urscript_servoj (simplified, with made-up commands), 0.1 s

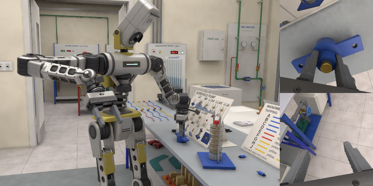R joints 75 90 -86 128 47 -48 -126, 454 -360 257, 72 1 -69, 1 -100 0, 65. L joints -12 39 -15 129 34 -101 -118, 261 253 50, 0 0 -100, 47 -88 0, 31. Torso joints 478. Base. Camera 1182 -833 476, -76 63 -13, 64 77 1
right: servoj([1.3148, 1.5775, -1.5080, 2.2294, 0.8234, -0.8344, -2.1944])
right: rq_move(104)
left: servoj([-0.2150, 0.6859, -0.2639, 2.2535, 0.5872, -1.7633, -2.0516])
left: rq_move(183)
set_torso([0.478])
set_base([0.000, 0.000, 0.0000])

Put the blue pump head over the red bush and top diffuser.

left: servoj([-0.1723, 0.7052, -0.2598, 2.2955, 0.6345, -1.8218, -2.0169])
left: rq_move(204)
set_base([0.000, 0.000, -0.0003])
